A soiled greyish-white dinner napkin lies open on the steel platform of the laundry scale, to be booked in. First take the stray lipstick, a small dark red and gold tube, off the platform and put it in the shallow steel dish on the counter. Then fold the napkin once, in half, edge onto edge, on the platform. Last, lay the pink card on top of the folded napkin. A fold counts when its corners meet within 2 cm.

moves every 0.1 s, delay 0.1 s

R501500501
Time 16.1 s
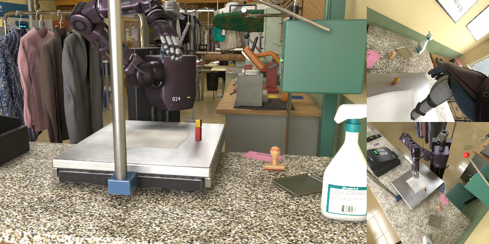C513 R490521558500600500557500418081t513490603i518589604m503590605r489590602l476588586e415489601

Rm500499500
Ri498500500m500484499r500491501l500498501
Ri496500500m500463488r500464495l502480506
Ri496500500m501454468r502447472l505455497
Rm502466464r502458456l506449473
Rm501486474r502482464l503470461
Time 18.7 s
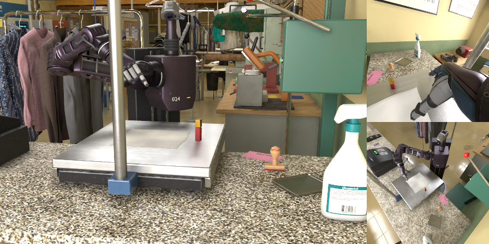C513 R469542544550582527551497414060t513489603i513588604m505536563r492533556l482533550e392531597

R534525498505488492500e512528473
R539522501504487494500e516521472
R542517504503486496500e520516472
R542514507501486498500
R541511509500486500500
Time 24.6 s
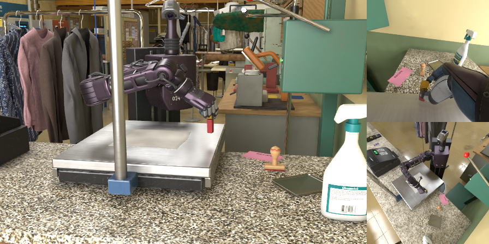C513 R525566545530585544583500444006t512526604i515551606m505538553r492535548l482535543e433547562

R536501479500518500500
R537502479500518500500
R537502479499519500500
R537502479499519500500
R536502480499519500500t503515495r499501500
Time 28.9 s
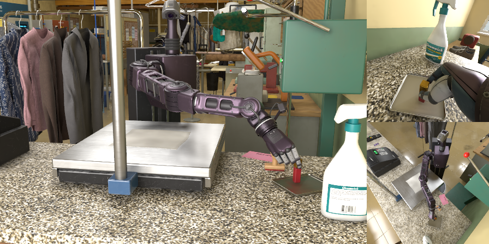C513 R581593511552585508515500401008t514524605i513552606m505538553r491536547l482535542e497554568

Rt500490500i500511500m500500502r500500501l500500501
Rt499485500i500517500m500498504r500498505l501498504
Rt499489500m500498506r500499503l500499503
Rm500499506r500499505l500499503
Rm500501505r500499504l500500503
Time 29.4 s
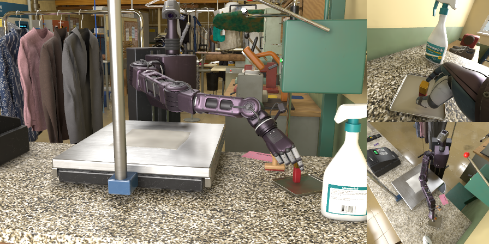C513 R581593511552585508515500401030t513510605i513569606m505536558r491535551l482534546e497554568

hold
Rr500499502
Rm500500501l500500501
Rr500500501
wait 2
R500492502t500488500i500512500
R500483502t500481499i500519498
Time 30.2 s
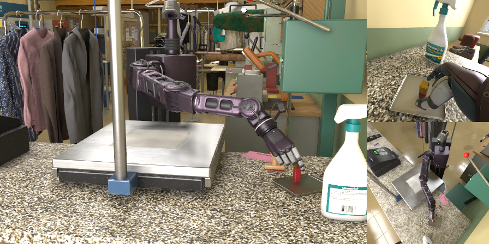C513 R581593511552585508515500401032t513509605i513570605m505537562r491534555l481534549e497554568

R498471503
R495463505
R485463509499499501500e476481486
R474470514499496502500e460484483
R463481519498491503500
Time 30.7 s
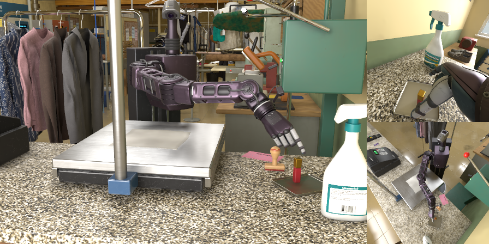C513 R578579513552585507515499401060t513490603i513589604m505537562r491534555l481534549e491547564

R457490523496487504500
R455496524495485506500
R455499525494483507500
R456500525494482507500
R456501525495482506500e450496501
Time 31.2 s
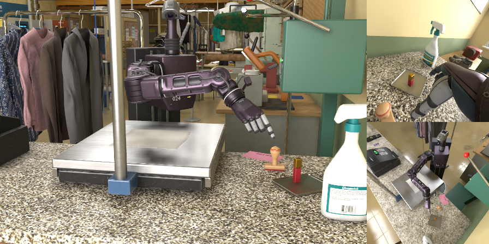C513 R554573525541590511540493408060t513490603i513589603m505537562r491534555l481534549e458545557

R455501525495482506500
R455500525495482507500
R455500525494482507500
R456500525494482507500
R455501525494482507500
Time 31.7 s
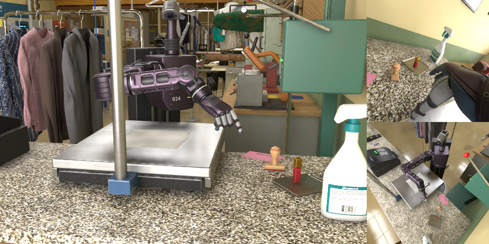C513 R532574536529595512564490424060t513490603i513589603m505537562r491534555l481534549e438543560

R455500525495482507500
R456500525495482507500
R456500525494482506500
R456501525494483506500
R455501525495483507500
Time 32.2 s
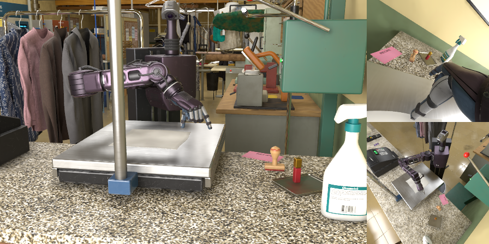C513 R506574549513599507587492452060t513490603i513589603m505537562r491534555l481534549e413542573

R457500524495483507500
R461500522495484506500
R470500517496487505500
R480500511498491503500
R491500505
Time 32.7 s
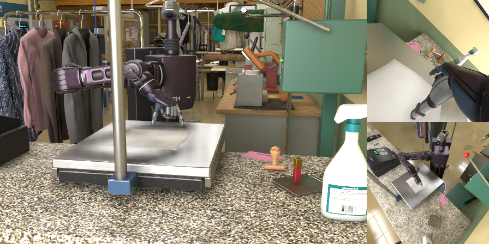C513 R487574559503600500597497475060t513490603i513589603m505537562r491534555l481534549e401542584

R498500502500499501500
hold
hold
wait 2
R502500500
R502501499
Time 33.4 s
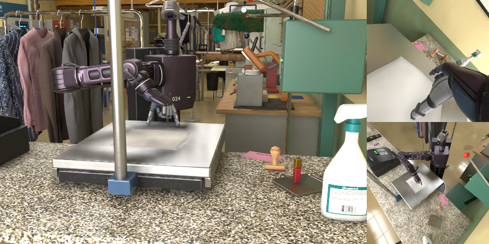C513 R484574560501600500598499478060t513490603i513589603m505537562r491534555l481534549e399541586

hold
hold
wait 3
Ri501500501m500500505
Ri503500501m499505521
Ri506500501m499527538
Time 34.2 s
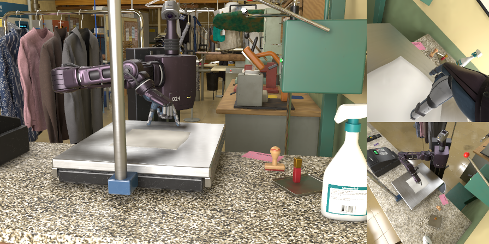C513 R484575560501600500598499478061t513490603i514590604m505536566r491534555l481534549e399542585

Ri506500500m499548535
Rm501546519
Rm502525504
Rm501511499
Ri500503499
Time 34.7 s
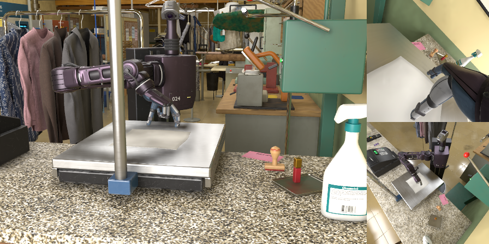C513 R484575560501600500598498478081t513490603i520586605m505586605r491534555l481534549e399542585

R501500501t500504501i500497500m500495500l501499501
R501504501i500496500m500494500
R501509501t500507501i500497500m500494500
R501516500i500501499m500497500
R501520500i500503498
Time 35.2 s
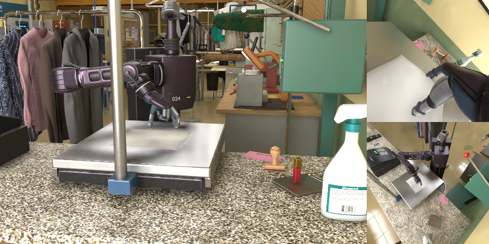C513 R484577560501600500598499478072t513496605i519579607m505582605r491534555l482533550e399542586

R501519500i500503498
R501516501t500503500i500506498m500498500
R501510501t500508501i500504499m500495500r500500498l500500499
R501505501t500499500i501503498m501500500r501500500l500500501
Ri501502498l500500501
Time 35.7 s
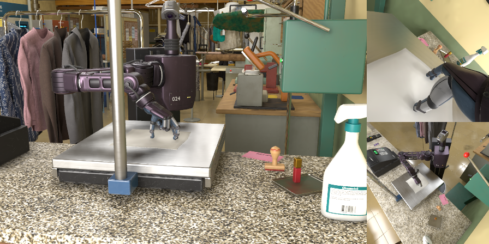C513 R484585560502600500598498478066t513501605i519581607m505578605r492534555l482533549e399543586

R501502500i501502498m500503500r500500501
Ri500503498
Ri500503498
R501502500t500499500i500505498m500499500
R506502500t500505500m500496500r500500499l500500499
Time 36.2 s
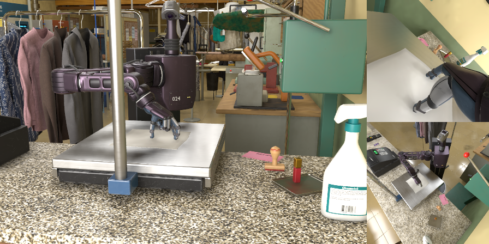C513 R485585560502600500598498478068t513499605i520580607m505581605r492534556l482533550e399543586

R512502498t500511501i500502500m500493500r500500497l500500498
R521503496t500516500i500499500m500492500l501500498
R528503495500499500500t500513500r500500498l501500498
R533503494t501507500m500498500r500500498l501500498e524501476
R534503493500499500500i500499499m500498500r500500498e526500476
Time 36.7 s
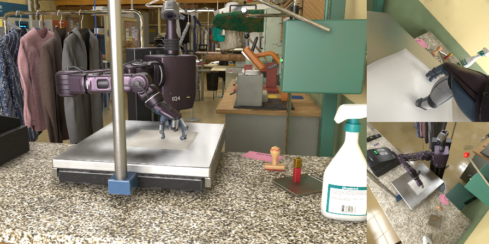C513 R493585558501600500598499479054t512509605i519579607m505572605r492534553l482533548e405544580

R535504493t501501500m500499500r500500498l500500498e529501477
R535504494500499500500t500500499r500501498
R533504494t500500499i501501499m500501500r500501499l500501499
R530503495500499499500m500501500r500501501l500500501
R523503496t501502500i500500499m500500501r500500502
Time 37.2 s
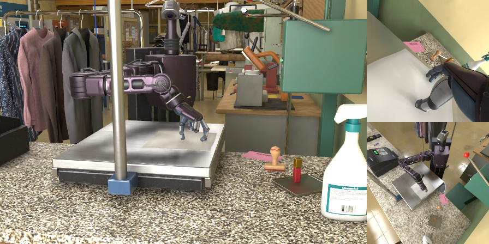C513 R511585555501600500598499481056t512506604i520578606m505571605r492534550l482534546e422544566

R516503497i500499500r500500502l500500502
R508503499r500500502
Rm500501500
R502501501r500500502l500500501
R502499501
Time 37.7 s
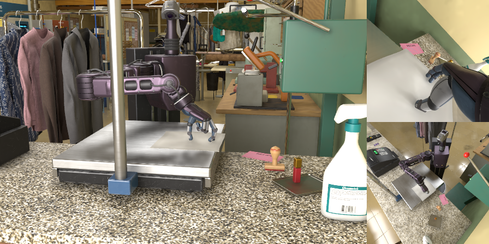C513 R515585554501600500598499481055t513506604i520577606m505569605r492534553l482534548e426545565

R502495501
R501492501
R500491501t500493500i500501500m500509500r500500501l500500501
R500494501t500490500i500504500m500511500
R501497501
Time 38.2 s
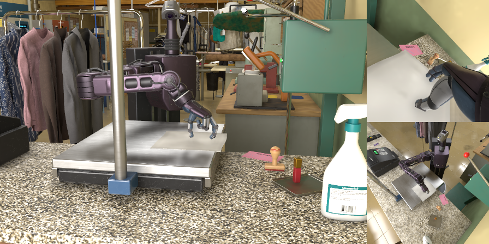C513 R515582554501600500598499481063t513502604i520579606m505577605r492534555l482533549e426544565

R501499501l501499501
hold
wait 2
R502499501500500501500t500502500m500498500
R513498498501500508500t500506500i500496500m500494500
R525496496503499514500
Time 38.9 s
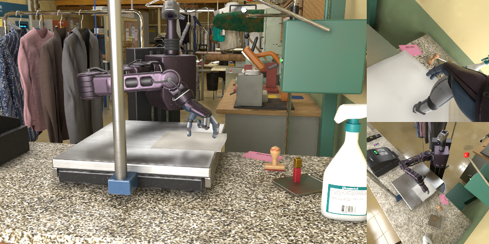C513 R517582553497600501598503481066t513500604i520580606m505578605r492534555l483532550e430543563

R532497495503499518500t500506500i500496500m500495500e554484484
R533498495503500519500t500506500i500496500m500495500e559478488
R531502496503500519500t500506500i500496500m500495500e558476494
R527507497503500518500t500505500i500496500m500495500e556480499
R520512497502500517500t500505500i500496500m500495500e550488502
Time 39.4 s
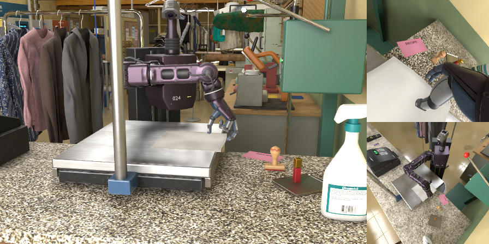C513 R531582551468594507593533483051t513509604i520574606m505571605r492534555l483532550e454535558

R513515499502500516500t500505500i500496500m500495500e541492504
R502514501501500510500i500496500m500495500e519495503
R493509503t500504500i500495500m500495500e498495501
R487505504t500503500i500495500m500495500e489496499
R486501504t500504500i500495500m500496500e488495499
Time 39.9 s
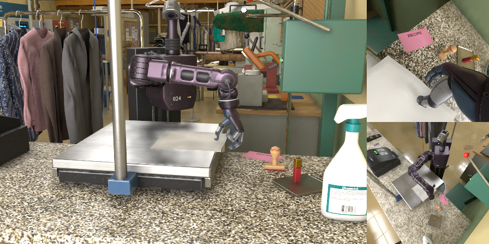C513 R533588550451586509585550484037t513515604i520567606m505563605r492534555l483532550e470530559

R492496503i500495500m500496500e492493500
R499494502t500504500i500494500m500496500e498490502
R502493501t500504500i500494500m500496500
R503494501t500504500i500494500m500496500
R502495501t500504500i500494500m500496500
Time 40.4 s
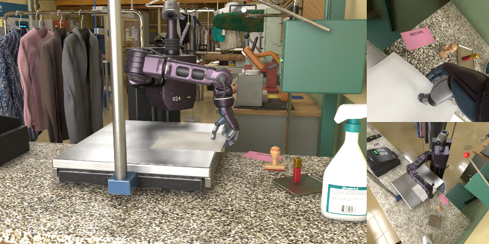C513 R530586551451587509585550484025t513520604i520558606m505557605r492534555l483532550e466527559

R502497501t499504500i500494500m500496500
R502498501t499504500i500494500m500496500
R502499501t500504500i500494500m500496500
R502499501t500504500i500494499m500496500
R502498501t500504500i500493499m500496500
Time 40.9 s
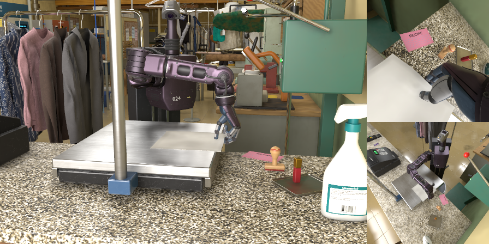C513 R531585550451587509585550484011t513526604i520549606m505550605r492534555l483532550e467526559

Rt500505500i500494500m500495500
R500498502t500505500m500495500
R499497502499500497500t500505500i500495499m500495500
R498497502499500494500t500505500i500495498m500495500
R495496502498500490500t500506500m500495500
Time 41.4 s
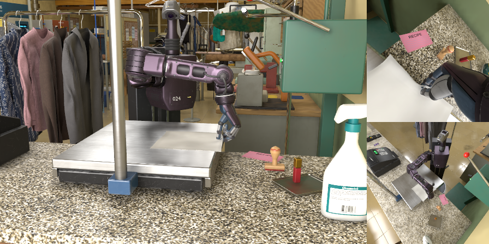C513 R531584550453588508587547484000t512532605i521542605m505543605r492534555l483532550e467526559

R493496502497500486500t500507500m500495500
R492494503497500483500t501506498i498499499m500497498
R492494503497500482500t501512496i498496499m500494497r500500499l500500499
R492494503497500482500t502518494i497492497m499490495r500500497l500500498
R493494503497500482500t502519494i497491497
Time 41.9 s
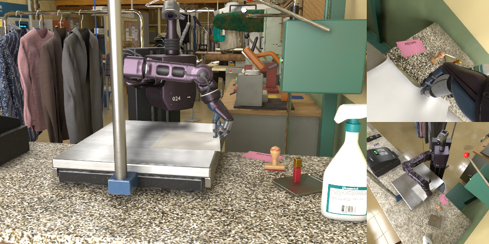C513 R528582551482598503597518482000t512532606i521541605m506542607r492534554l482533549e447529559

R492493503497500482500l501500498
R490491503497500482500r500500498l501500498
R488488503497500482500r500500498
R485487504497500482500r499500498l500500498
R481488505496500482500r499500498l500500498
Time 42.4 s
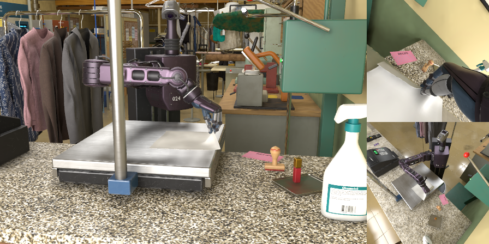C513 R524578552512599498598488482000t512532606i520540605m506542607r492534551l483533547e432534563

R477489506497500483500r500500498
R473492507497500485500r500501498l500501498
R469494507498500487500
R466498508499500490500
R465501508499500494500r500501499l500501499
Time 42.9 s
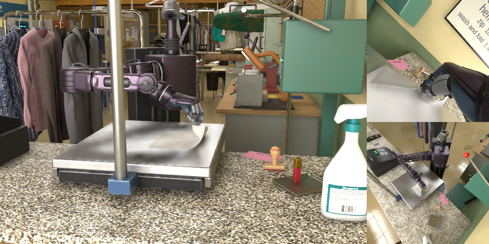C513 R510573554539592492590460483000t512532606i520540605m506541607r492535548l482534544e410540575

R465503508499500497500
R466504508
R468505507r500501499l500501499
R472505506
R479504505
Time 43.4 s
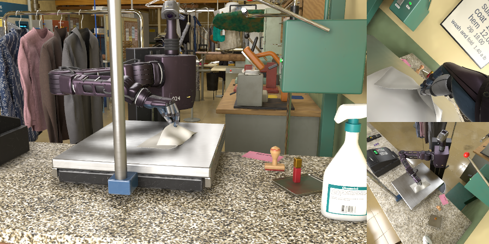C513 R490575558543590491588456483000t512532606i520540605m506541607r492536547l482535542e393545595

R487503503
R495501502
hold
R501500500
hold
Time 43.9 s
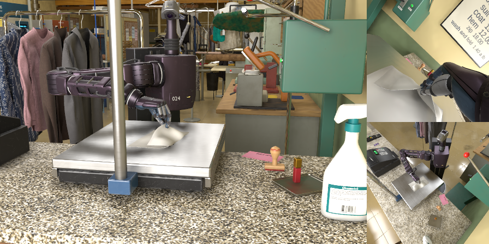C513 R487575559543590491588456483000t512532606i520540605m506541607r492536547l482535542e391545599

hold
R498500502e499504504
R493500503e495507510
R486500504
R480500505
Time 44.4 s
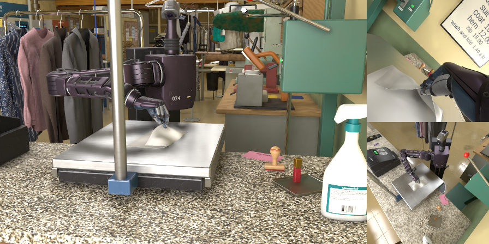C513 R483576560543590491588456483000t512532606i520540605m506541607r492536547l482535542e389547602

R478499506
R479499506
R484500504
R489500502
R495500501
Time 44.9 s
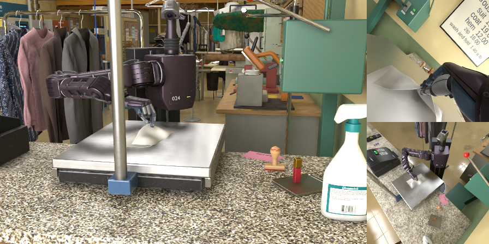C513 R474576562543590491588456483000t512532606i520540605m506541607r492536547l482535542e386550611

hold
hold
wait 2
R501496500499500493500
R502493500498500486500
R504491500497500483500
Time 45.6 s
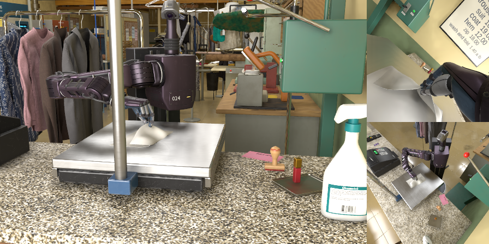C513 R473574562549587491585450484000t512532606i520540605m506541607r492536547l482535542e385553615

R507492500497500482500
R506493499496500481500
R499492500496500482500
R481487504498500489500
R464483508
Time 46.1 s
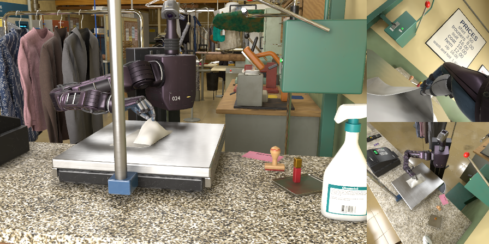C513 R474569562573566486565425487000t512531606i520539605m506541607r492536547l482535542e387567622

R460488509501500504500
R466499507502500510500
R479515504503500514500
R490526502504499517500
R495529501504499518500
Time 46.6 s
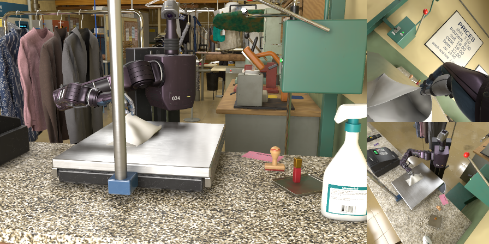C513 R457568565567574487572432486000t512531606i520539605m506541607r492536547l482535542e385564630

R497525500503500518500
R499515500502500512500
hold
hold
hold
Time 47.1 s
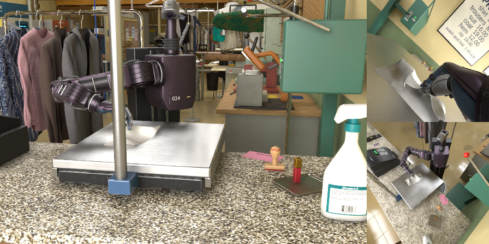C513 R455579566548587491586451484000t512532606i520540605m506541607r492536547l482535542e383557629

hold
R502500500
hold
R502500500
R502500500
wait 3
R518487505499500499500
R532476509499500496500
R529479505498500491500
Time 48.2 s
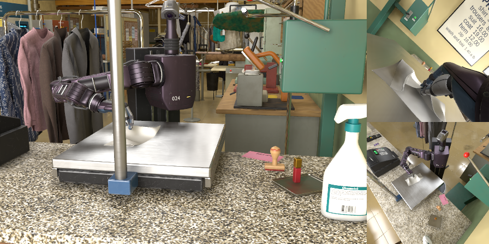C513 R457577566548587491586451484000t512532606i520540605m506541607r492536547l482535542e383556628

R512488497498500488500
R484488494500501498500
R465486495502500511500
R475501492503500518500
R493519487504500519500
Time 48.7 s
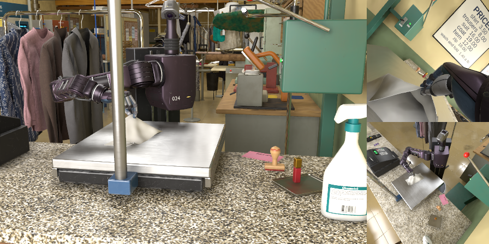C513 R457568566552585490584447484000t512532606i520540605m506541607r492536547l482535542e383556628

R497519492504500517500
R493512501503500515500
R498520504502500514500
R506532501502500513500e502493487
R508525498501500509500
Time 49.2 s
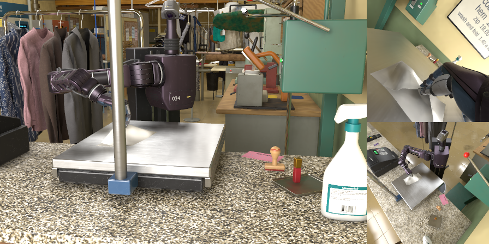C513 R452577564525597495595475482000t512532606i520540605m506541607r492536547l482535542e383548622

R505510498
R502502500500500501500
hold
hold
R513486505500500495500
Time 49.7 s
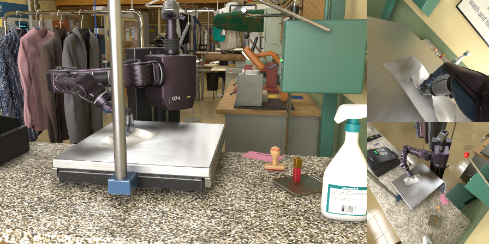C513 R454583564517598496597483482000t512532606i520539605m506541607r492536547l482535542e383546619

R520472507499500492500
R503476492499500497500
R481493477500500502500
R476515490500500495500
R483529513498500488500e496522534
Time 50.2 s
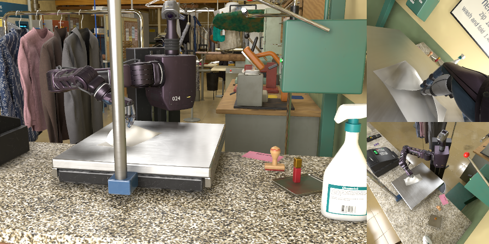C513 R454576560521598496596478482000t512532606i520539605m506541607r492536547l482535542e384546617

R492522518497500490500e497519530
R499508510
R502502501500500499500
R502501498501500500500
hold
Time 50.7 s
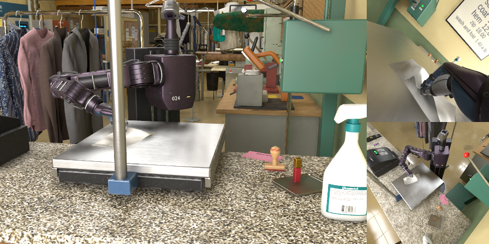C513 R450583564534594493592465483000t512532606i520539605m506541606r492536547l482535542e383552627

hold
R520488505496505496500
R531477511491508492500
R508476520490503491500
R477486522491496493500
